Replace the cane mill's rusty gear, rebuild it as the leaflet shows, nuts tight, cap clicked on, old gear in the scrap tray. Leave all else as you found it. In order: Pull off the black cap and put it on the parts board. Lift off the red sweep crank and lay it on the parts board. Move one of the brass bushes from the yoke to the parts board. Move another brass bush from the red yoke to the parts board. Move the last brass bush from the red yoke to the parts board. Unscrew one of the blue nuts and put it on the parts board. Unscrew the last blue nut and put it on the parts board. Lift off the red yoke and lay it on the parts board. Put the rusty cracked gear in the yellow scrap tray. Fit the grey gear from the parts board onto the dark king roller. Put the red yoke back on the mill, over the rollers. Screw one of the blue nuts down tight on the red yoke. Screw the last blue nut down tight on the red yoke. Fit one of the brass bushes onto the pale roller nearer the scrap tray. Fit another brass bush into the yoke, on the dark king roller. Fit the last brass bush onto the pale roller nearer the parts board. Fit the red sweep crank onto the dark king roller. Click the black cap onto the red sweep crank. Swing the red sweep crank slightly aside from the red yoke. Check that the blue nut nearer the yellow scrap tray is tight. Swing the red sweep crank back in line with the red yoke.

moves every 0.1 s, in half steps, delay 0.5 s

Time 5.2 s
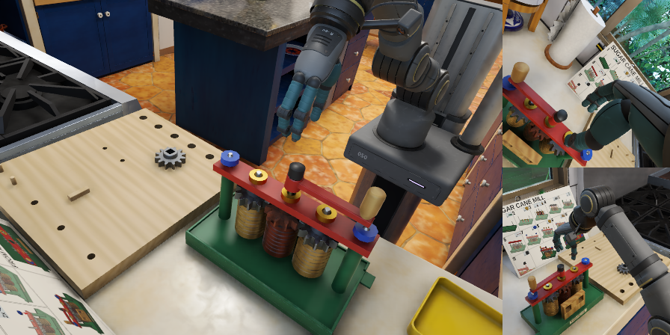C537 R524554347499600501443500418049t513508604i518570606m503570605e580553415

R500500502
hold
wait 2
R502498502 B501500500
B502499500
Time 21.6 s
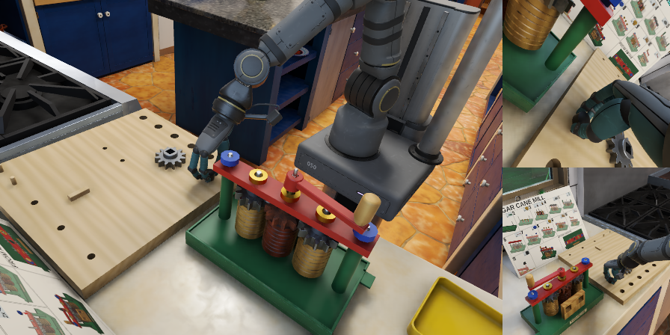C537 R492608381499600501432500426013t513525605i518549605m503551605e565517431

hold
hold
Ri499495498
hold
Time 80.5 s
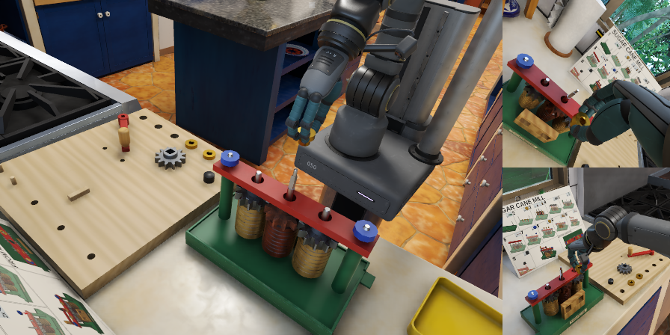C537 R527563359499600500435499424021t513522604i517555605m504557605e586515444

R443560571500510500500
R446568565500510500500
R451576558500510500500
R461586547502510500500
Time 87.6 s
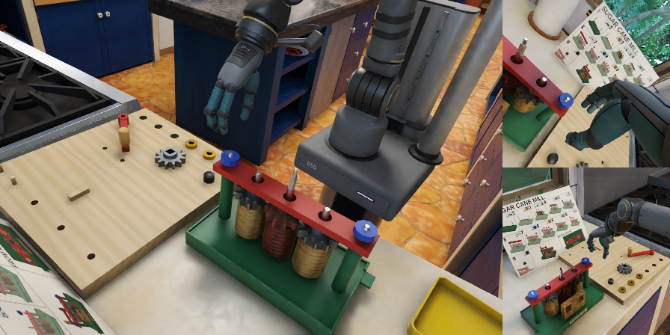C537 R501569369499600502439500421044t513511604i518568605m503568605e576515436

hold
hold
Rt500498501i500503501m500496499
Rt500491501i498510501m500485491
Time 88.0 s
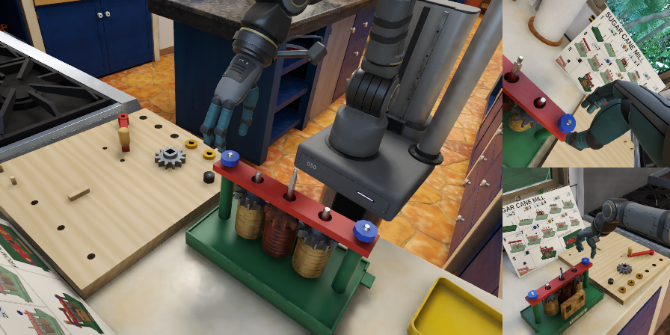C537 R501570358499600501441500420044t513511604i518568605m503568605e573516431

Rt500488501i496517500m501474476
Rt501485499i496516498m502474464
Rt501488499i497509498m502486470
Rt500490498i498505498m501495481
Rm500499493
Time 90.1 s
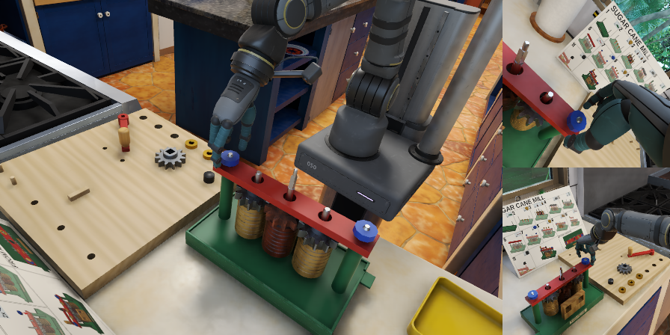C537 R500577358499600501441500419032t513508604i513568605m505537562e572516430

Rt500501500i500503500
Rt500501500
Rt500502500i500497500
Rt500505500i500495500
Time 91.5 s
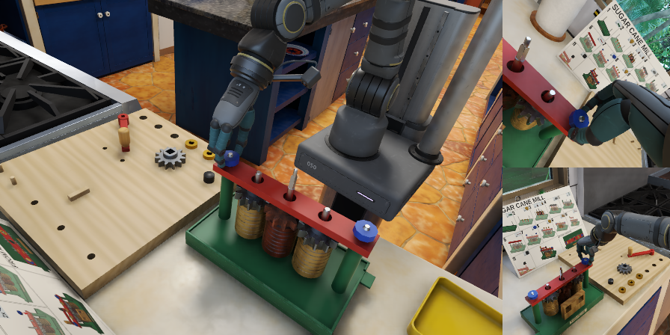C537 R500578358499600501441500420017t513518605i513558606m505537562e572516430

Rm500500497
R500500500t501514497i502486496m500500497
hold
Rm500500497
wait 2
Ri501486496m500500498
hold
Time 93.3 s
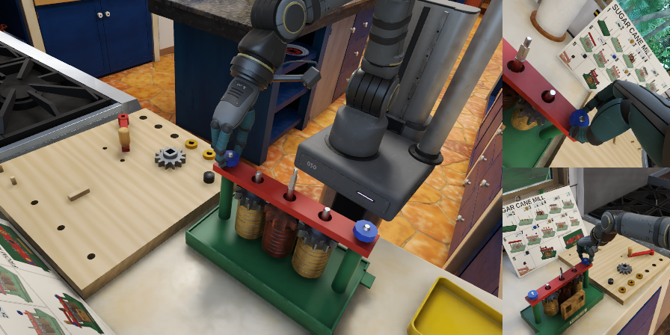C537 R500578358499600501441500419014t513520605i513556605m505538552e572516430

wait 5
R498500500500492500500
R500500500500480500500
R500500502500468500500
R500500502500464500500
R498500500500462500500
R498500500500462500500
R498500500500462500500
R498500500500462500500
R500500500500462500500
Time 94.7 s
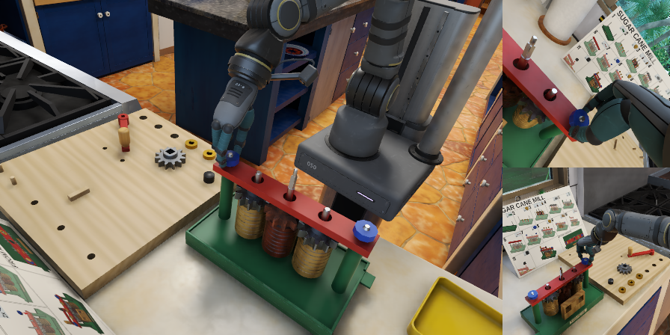C537 R500578358498600501449500414014t513520605i512556605m505538552e571516429

R500500502500462500500t499513497
R498500502500462498500
R498500502500462498500
R498500502500462498500
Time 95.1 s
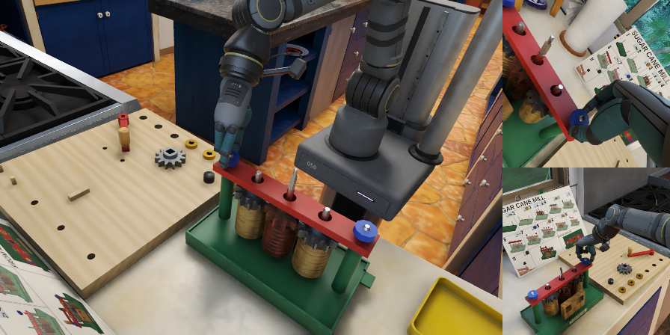C537 R500578358498600500467500406014t514520605i512556605m505538552e568517428

R498500500500462500500
R498500500500462500500
R498500500500462500500
R498500502500462500500
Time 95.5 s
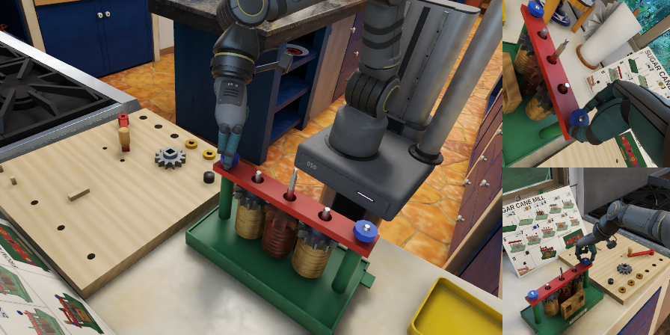C537 R500578358498600500493500400014t514520605i512556605m505538552e564519426

R500500502500464500500
R500500502500470500500
hold
Rt498513497
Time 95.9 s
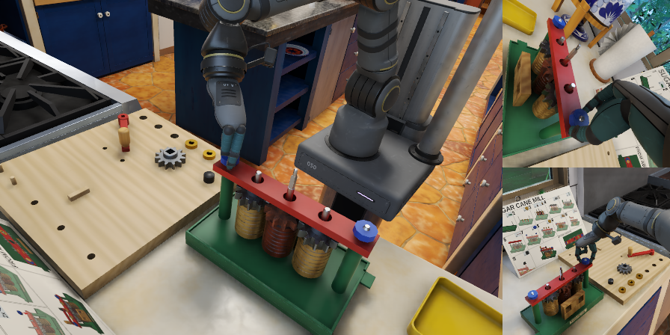C537 R500578358498600500516500401014t514520605i512556605m505538552e559521423

hold
hold
Rt499506498i501492498
Rt501500500i500499500
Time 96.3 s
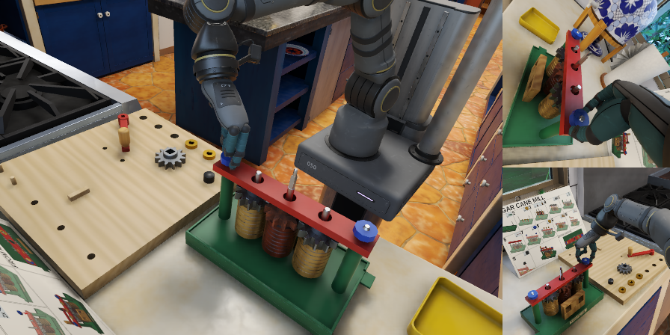C537 R500578358498600499536500407014t514520605i512556605m505538552e554524421

Rt501499500i500501500
Rt501498500i500501500
Rt500498500i500502500
Rt500497500i500502500
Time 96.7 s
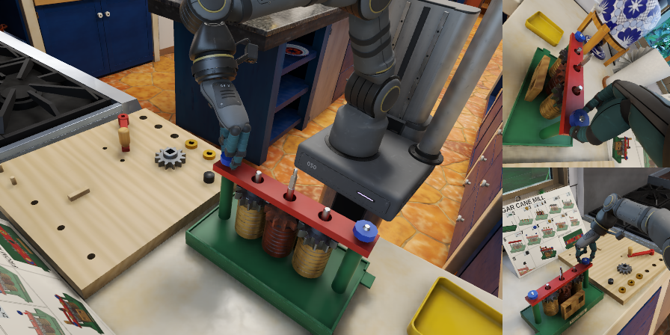C537 R500578358499600499540500408014t513520605i512556605m505538552e553525420

Ri500503500
hold
Rm500499504
Rt499500500m500498506
Rm500499507
Ri501500500m500500505
Rt500501500m500500504
Rm500500502
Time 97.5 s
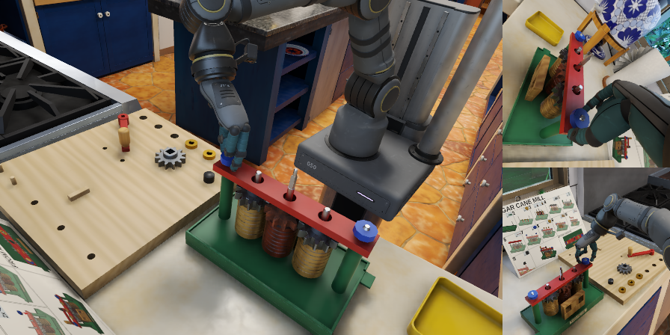C537 R500578358499600499540500408021t513516605i512561606m505538552e553525420

Rm500500502
hold
hold
R500498500500514500500
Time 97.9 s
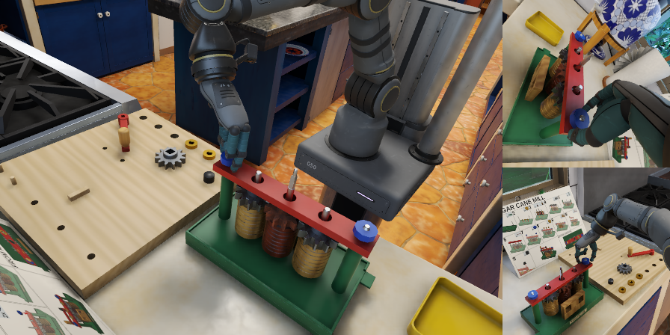C537 R500578358499600499540500408020t512516605i512562606m505536559e553525420

R500498500500538500500
R500498500500562500500
R500500500500572500500
R500500500500576500500
R500500500500576500500
R500498502500576502500
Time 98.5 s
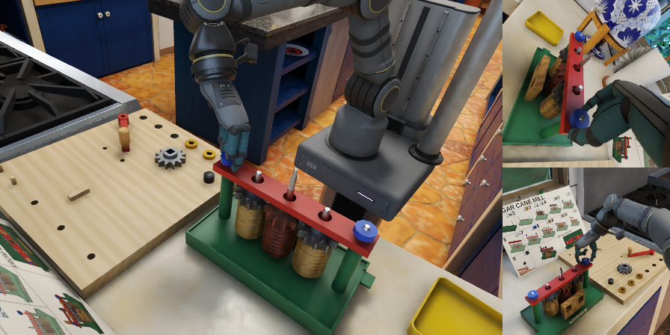C537 R500578358499600499539500408020t513517605i513562606m505536562e554524420

R500498502500574502500
R498498502500576502500
R498500500500572500500
R498500498500566500500
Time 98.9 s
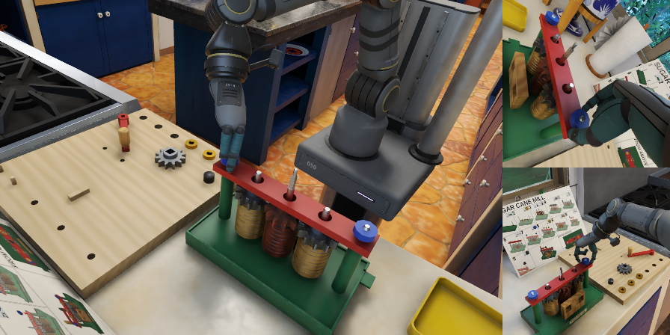C537 R501578358499600500500500400020t513517605i513562606m505536562e562520425

R500500498500560500500
R500498500500558500500
R500498500500560500500
R498500500500568500500
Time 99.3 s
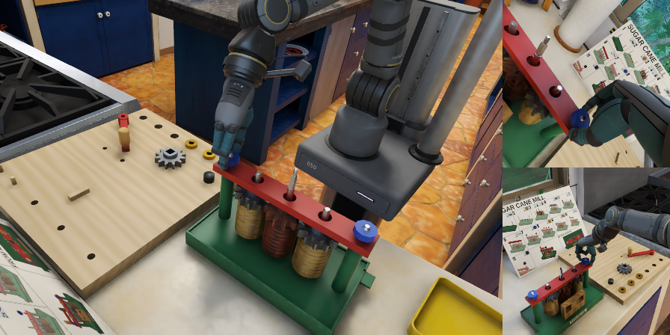C537 R501578358498600501455500411020t513517605i513562606m505536562e570517429

R496500499500574502500
R496500499500576502500
R496498499500576502500
R498500500500576500500
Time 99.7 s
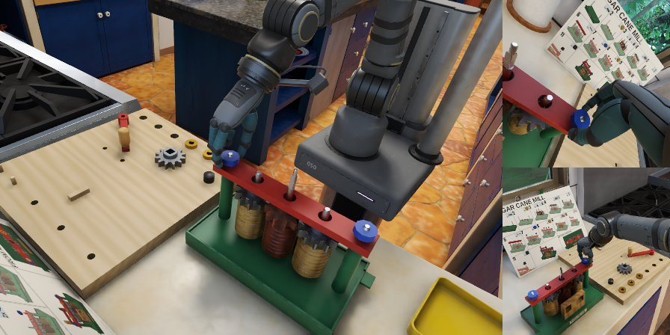C537 R501578357499600501427500431020t513517605i513562606m505536562e573516430

R498500500500562500500
R498500500500538500500
hold
hold
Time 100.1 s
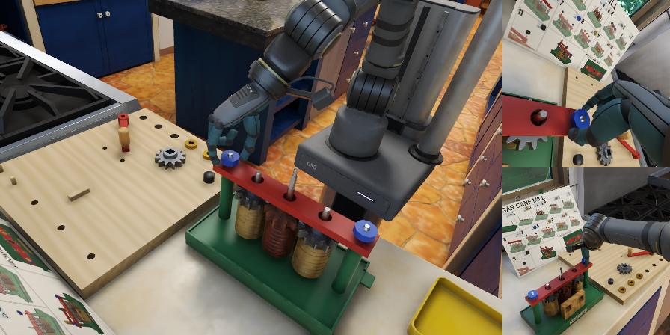C537 R501578357499600502404500471020t513517605i513562606m505536562e573517427

R500500502
hold
hold
hold
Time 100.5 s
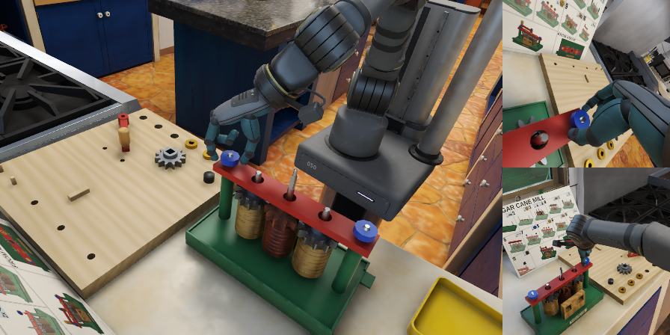C537 R500578357500600502400500509020t513517605i513562606m505536562e572519420

Rt500503500i500496500
Rt500505500i500494500
Rt500505500i500494500
Rt500499500i500493500
Rt500504499i500495498
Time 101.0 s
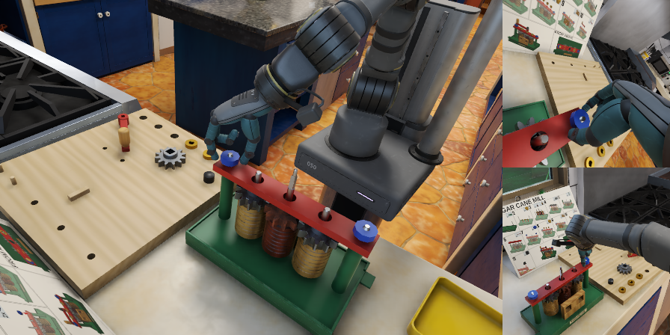C537 R500578357500600502401500511020t513517605i513562606m505536562e572519420

Rt501509498i501490497m500500498
Rt501515496i502486495m500500497
hold
Ri502486496m500500497
Rm500500497
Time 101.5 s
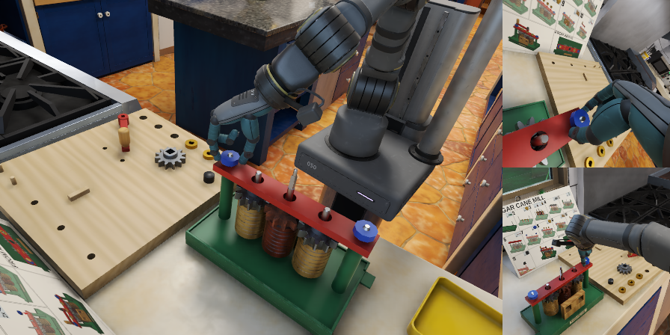C537 R500578357500600502401500511016t512518605i513557606m505536562e572519420

hold
Rm500500497
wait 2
Rm500500498
hold
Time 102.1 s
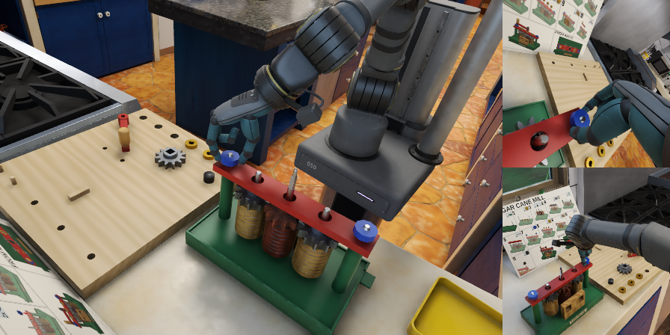C537 R500578357500600502401500511014t512520604i513556605m506536557e572519420

hold
Rm500501499
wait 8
R500498500500484500500
R500498500500454500500
R500498500500426500500
R500498500500416500500
R500498502500420500500
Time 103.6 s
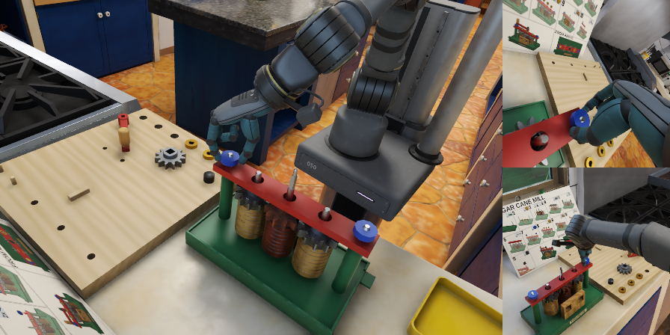C537 R500578357500600502401500511014t512520604i513556605m506537553e572519420

R498498502498426500500
R498498502498430500500
R498498502500432500500
R498498502500434500500
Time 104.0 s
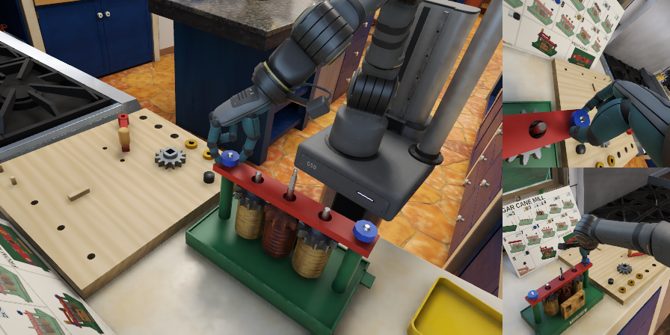C537 R501578357500600502402500482014t513521604i513557605m506537553e573517424

R498498502500436500500
R498498502500438500500
R500498502500434500500
R500498502500426500500
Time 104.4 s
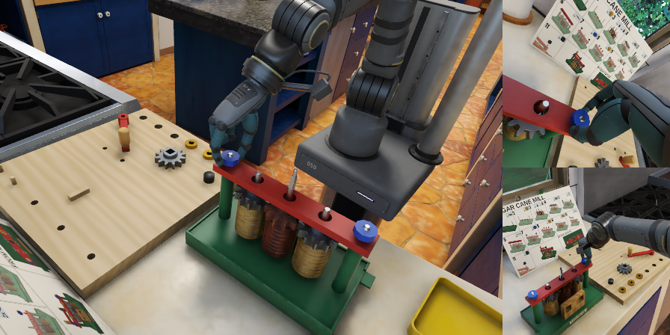C537 R501578358499600501420500440014t513521604i513557605m506537553e573516430

R500498502500416498500
R500498500500410498500t498513497
R498498500500406498500
R498498502500406500500
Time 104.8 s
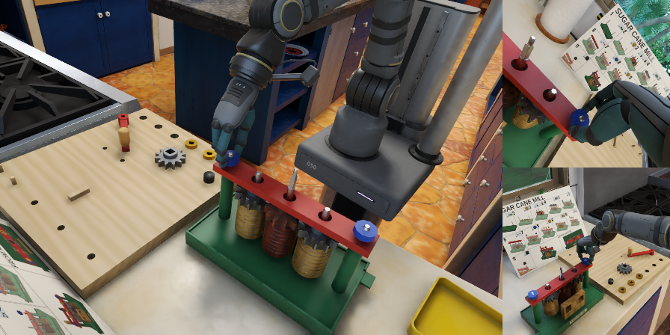C537 R501578358498600501448500415014t514521604i513557605m506537553e571516430

R498500502500416500500
R498500502500446500500
R498500502500474498500
hold
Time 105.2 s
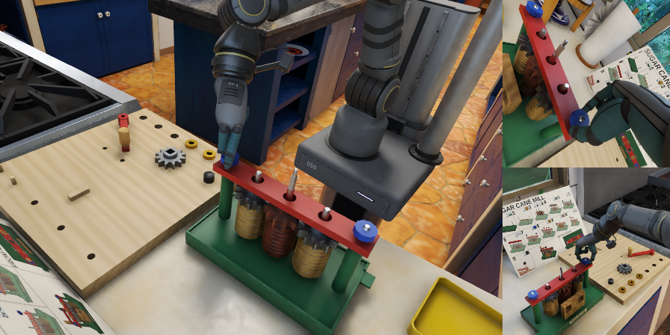C537 R500578358498600500496500400014t513521604i513557605m506537553e564519426

hold
hold
R498500500500500500500
R498498500
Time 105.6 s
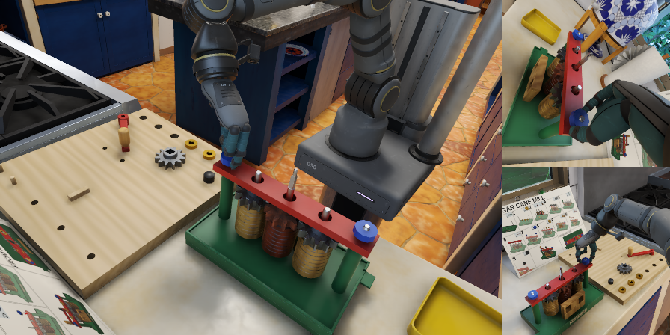C537 R500578358498600499539500408014t513520604i513556605m506537553e554524421

hold
hold
R500496500
hold
R498500500500500500500
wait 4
Rt497514497i502486496
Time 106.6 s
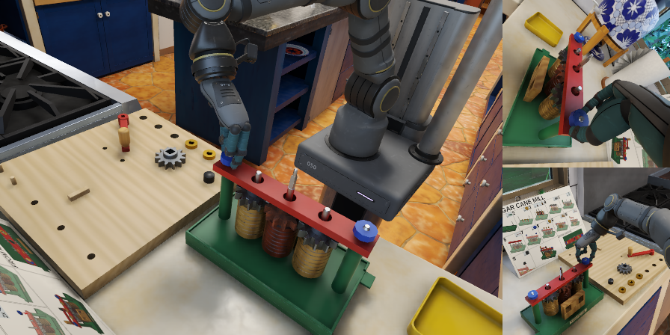C537 R500578358499600498540499408014t513520604i513556605m506537553e553525421

hold
hold
hold
hold
R498500502502500500500t502514496
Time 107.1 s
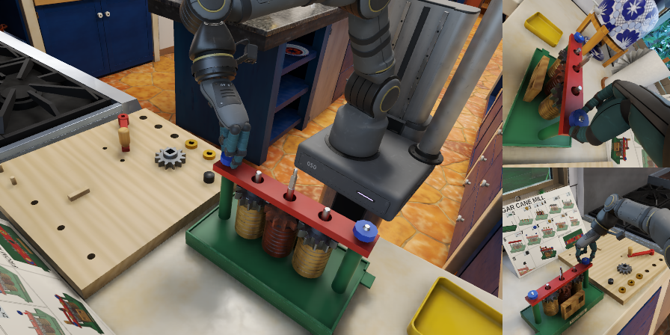C537 R500578358499600498540498409014t513520604i513556605m506537553e553525421

hold
hold
R500500500
hold
hold
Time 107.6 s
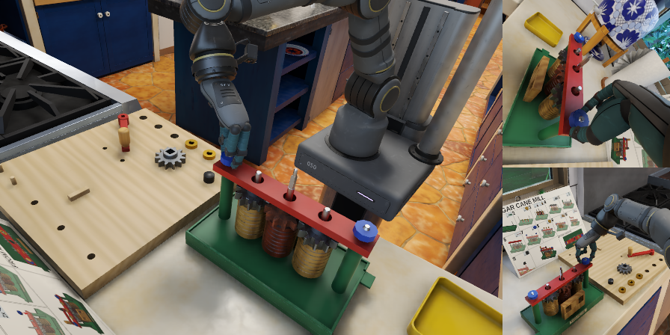C537 R500578358498600498540499409014t513520605i514556605m506537553e553525421

hold
Rt500510498i500490497
Rt500503499i500497499
Rt500499500i500501500
Rt500499500i501501500
Rt500498500i500502500
Rt500498500i500502500
Rt500497500i500502500
Rt500499500i500503500m500500501
Ri500502500m500499505
Rt500501500i499501500m500499506
Rm500499506
Rm500500505
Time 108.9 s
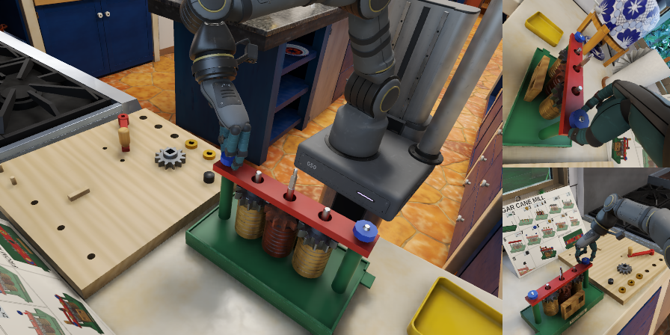C537 R500578358498600498540499409020t513516604i514560606m506537553e553525421

hold
hold
hold
hold
hold
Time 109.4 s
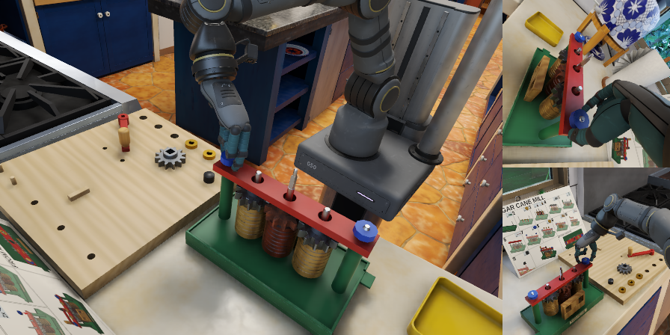C537 R500578358498600498540499409019t513517604i513561606m506536560e553525421

Rt500503500i500496500
Rt500505500i500494500
Ri500494500
Rt500499500i500494500
Rt500503499i500495499
Rt500508498i501492497m500500498
Rt501512497i502489496m500500497
hold
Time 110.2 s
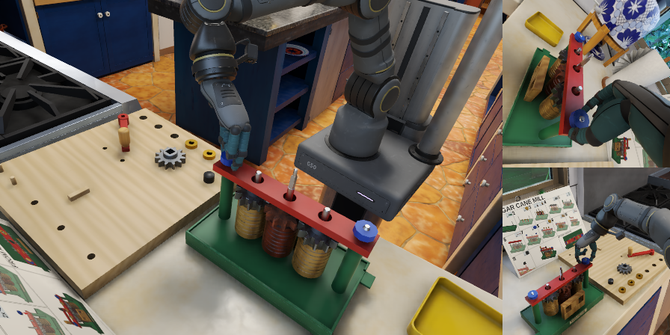C537 R500578358498600498540499408016t513519604i513559606m506536562e553525421

Rt501511498m500500497
Rm500500497
hold
Rm500500497
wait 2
Rm500501498
